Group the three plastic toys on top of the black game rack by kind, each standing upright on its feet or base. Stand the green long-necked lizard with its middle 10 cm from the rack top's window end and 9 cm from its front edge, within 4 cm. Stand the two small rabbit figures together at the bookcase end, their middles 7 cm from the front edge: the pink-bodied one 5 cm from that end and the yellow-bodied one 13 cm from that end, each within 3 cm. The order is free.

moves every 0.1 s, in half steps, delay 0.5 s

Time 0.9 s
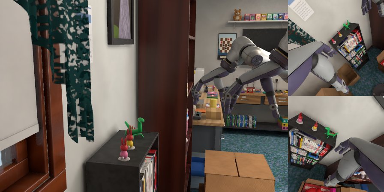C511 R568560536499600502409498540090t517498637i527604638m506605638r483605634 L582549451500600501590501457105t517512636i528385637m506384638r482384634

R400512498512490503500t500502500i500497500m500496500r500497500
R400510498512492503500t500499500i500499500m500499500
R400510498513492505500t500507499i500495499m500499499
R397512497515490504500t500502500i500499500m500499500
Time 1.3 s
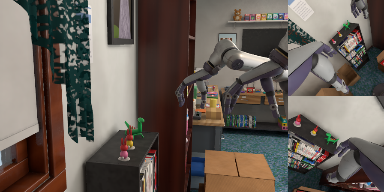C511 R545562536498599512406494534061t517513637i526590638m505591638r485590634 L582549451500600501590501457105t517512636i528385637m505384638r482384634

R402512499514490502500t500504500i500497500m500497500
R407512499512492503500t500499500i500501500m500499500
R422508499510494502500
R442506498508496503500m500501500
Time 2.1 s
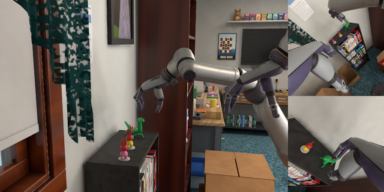C511 R505567535494596528403487520055t517516637i526587638m505587638r485589634 L582549451500600501590501457105t517512636i528385637m505384638r482384634

hold
hold
R499510503
R497526508500502500500
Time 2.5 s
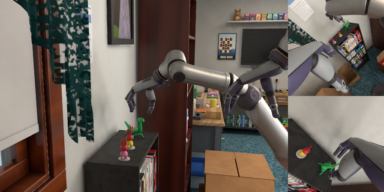C511 R502567535493595530403487519056t517515637i526587638m505588638r485589634 L582549451500600501590501457105t517512636i528385637m506384638r482384634

R495542513
R494554516499502503500
R497556517
R499548516
R497538512
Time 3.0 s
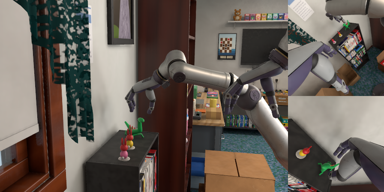C511 R501570536493595530403486519056t517515637i526587638m506588638r485589634 L582549451500600501590501457105t517512636i528385637m505384638r482384634

R498528510
R500516504
hold
R500502500
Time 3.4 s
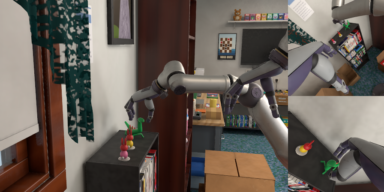C511 R500581539492595530403485520056t517515637i526587638m505588638r485589634 L582549451500600501590501457105t517512636i528385637m506384638r482384634

hold
Rt500501500r500499500
Rt500505500i500495500m500495500r500495500
hold
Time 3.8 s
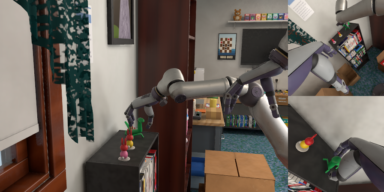C511 R500585541492595530403485520056t517515637i526587638m506588638r485589634 L582549451500600501590501457105t517512636i528385637m505384638r482384634

Rt500505500i500495500m500495500r500495500
Rt500504500i500495500m500495500r500494500
Rt500504500i500495500m500495500r500494500
Rt500504500i500495500m500495500r501494500
Rt500504500i500495500m500495500r501494500
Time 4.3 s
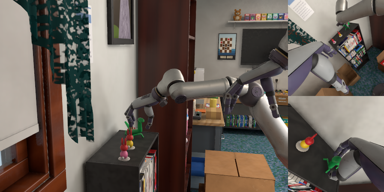C511 R500585541492595530403485520047t517519637i525583638m506583638r485584634 L582549451500600501590501457105t517512636i528385637m505384638r482384634

Rt500504500i500495500m500495500r501494500
Rt500504500i500495500m500495500r501494500
Rt500504500i500495500m500495500r501494500
Rt499504500i500495500m500495500r501494500
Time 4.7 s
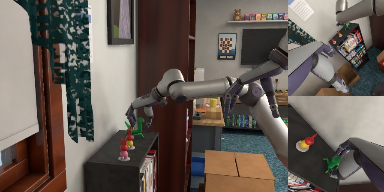C511 R500585541492595530403485520038t517524637i525578638m505578638r486578634 L582549451500600501590501457105t517512636i528385637m506384638r482384634

Rt499505500i500495500m500495500r501494500
Rt500505500i500495500m500495500r501494500
Rt500505500i500495500m500495500r501494500
Rt500505500i500495500m500495500r501494500
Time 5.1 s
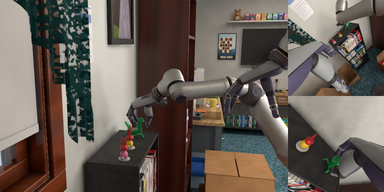C511 R500585541492595530403485520025t517529637i524570638m506570638r487569634 L582549451500600501590501457105t517512636i528385637m506384638r482384634

Rt500500499i500500499m500495500r500495500
Rt500500499i500500499m500495500
Rm500495500
Rt501507499i500497499m500500499r500501500
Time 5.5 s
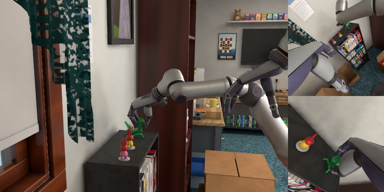C511 R500585541492595530403485520015t516533637i524566638m505565638r487562634 L582549451500600501590501457105t517512636i528385637m505384638r482384634

Rt501515496i499493498m500499498
R500496500t502521494i499489497m500497497
R500490500t501516495i499490497
R500480500i499489496m500495498
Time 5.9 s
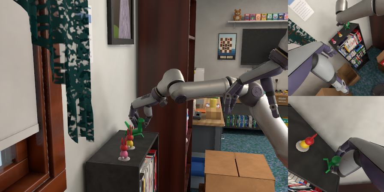C511 R500585541492595530403485520013t516533637i524566638m506559638r488557634 L582549451500600501590501457105t517512636i528385637m506384638r482384634

R498472501i499488496
R497468499
R499468498i499488496
R500476500t502517494i499486495m500495497
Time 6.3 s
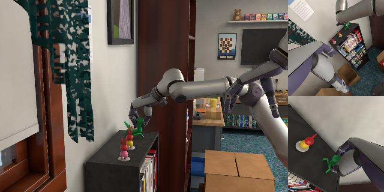C511 R500583541492595530403485520010t516537636i524566638m505560637r488558634 L582549451500600501590501457105t517512636i528385637m505384638r482384634

Rt502519493i499485494m500494497
R500498500t502520493i499484494
hold
hold
